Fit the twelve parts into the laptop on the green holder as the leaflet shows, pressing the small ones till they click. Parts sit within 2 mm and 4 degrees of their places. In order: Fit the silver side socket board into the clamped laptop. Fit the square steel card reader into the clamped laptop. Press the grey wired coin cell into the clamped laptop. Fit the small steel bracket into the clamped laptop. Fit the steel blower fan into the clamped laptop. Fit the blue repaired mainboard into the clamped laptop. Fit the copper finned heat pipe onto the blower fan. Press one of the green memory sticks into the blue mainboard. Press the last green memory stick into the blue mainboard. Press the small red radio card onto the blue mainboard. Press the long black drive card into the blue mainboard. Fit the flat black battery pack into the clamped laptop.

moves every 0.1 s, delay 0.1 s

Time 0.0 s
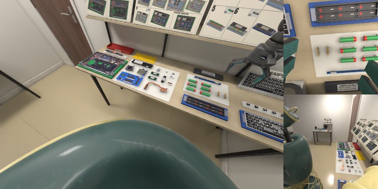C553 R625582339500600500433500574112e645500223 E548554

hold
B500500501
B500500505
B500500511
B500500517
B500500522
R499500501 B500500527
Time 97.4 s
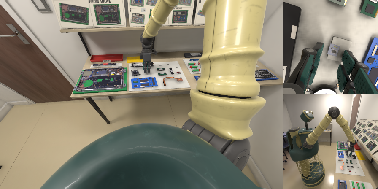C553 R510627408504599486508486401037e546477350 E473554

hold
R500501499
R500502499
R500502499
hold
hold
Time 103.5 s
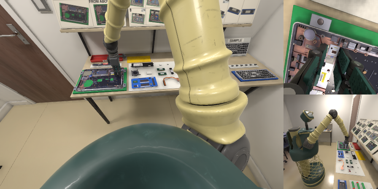C553 R451626399498600500509500400024e506477341 E473554

hold
hold
hold
R500500499500500500484
hold
hold
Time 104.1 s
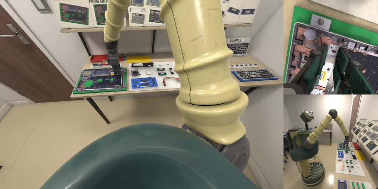C553 R451625399498600500509500400014e506477340 E473554

hold
R499500500500500500495
hold
R500500500
hold
R500501500
R500503500
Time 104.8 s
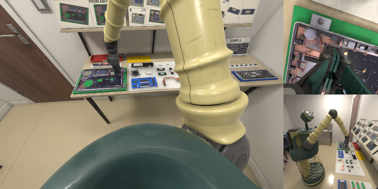C553 R451625399498600500509500400000e506477340 E473554

R500504499
R500504499
hold
hold
R500497499
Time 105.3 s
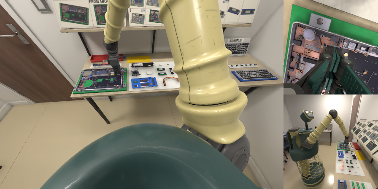C553 R451626399498600500509500400000e506478341 E473554

R501493499
R508488500
R518485502501499500540
R530487504501498499540
R539491504500498499540e524489497
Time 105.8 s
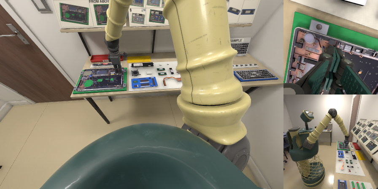C553 R455622399498600501510501400000e510474339 E473554

R545496504500498499540
R547499504500498499540
R541502504500498499526
R532504503500498499500
R521506501
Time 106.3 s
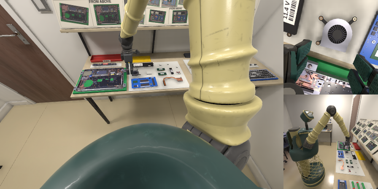C553 R478620401499600501514501401080e524470339 E473554

R511506500500499499500
R505503500
hold
hold
hold
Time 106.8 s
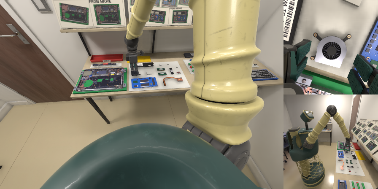C553 R484622402500600501515501401080e528470340 E473554

R500505501
R500510501
R500511501
R499508500
R499504499
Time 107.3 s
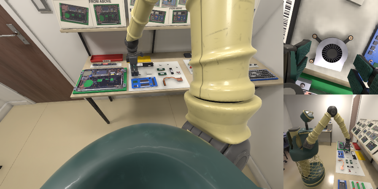C554 R484626402500600501515501401080e527472342 E473554

R500503499
R500501500
hold
hold
hold
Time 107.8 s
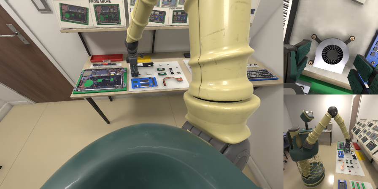C553 R484627402500600501515501401080e526473343 E473554

R500500500500500500471
hold
hold
hold
hold
hold
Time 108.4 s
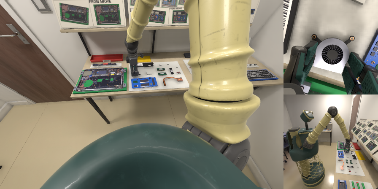C553 R484627402500600501515501401059e526473343 E473554

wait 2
R500498500
R500495500
R500491500
R499489499
R492488497
R482487494
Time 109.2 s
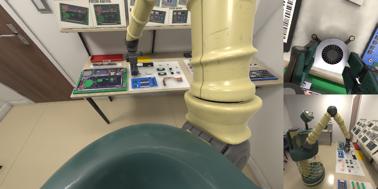C553 R484624402500600501515501401059e527471341 E473554

R469488491500501499500
R459490488
R453493486500501500500
R450495484499501501500
R449496484499502501500
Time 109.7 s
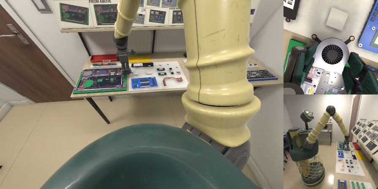C553 R467618397501600501514501401059e516469336 E473554

R448497484
R448497483e464505486
R448498482500501501500e464506485
R448500482e467508488
R447501484500501500500e467511490
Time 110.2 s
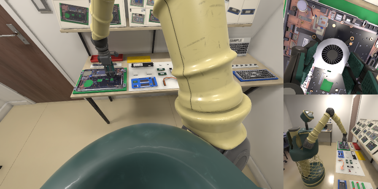C553 R439617388501600500512500401059e498472329 E473554

R447502484500501500500
R448503483501502501500
R449503483
R452504484500501501500e476515497
R460505487e485515505
